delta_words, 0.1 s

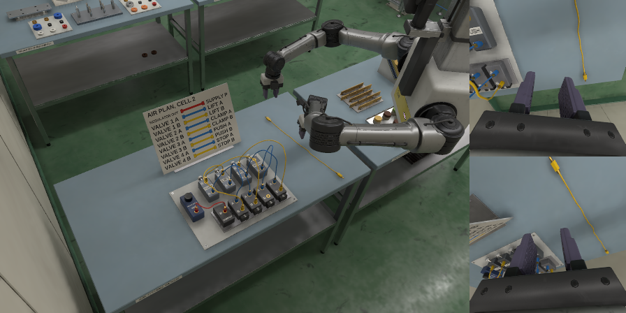R 220 1193 1426, 1 100 -8, 98 0 22, 38. L 363 1193 1177, -2 100 8, 98 0 22, 38. Base. Camera 1422, 3 76 65, 100 -4 0

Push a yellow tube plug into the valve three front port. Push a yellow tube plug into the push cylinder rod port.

R right 25 down 1 near 17 tipaway 1 ccw 6 L right 40 down 1 near 7 tipnear 1 ccw 6 tipright 1 B500500500
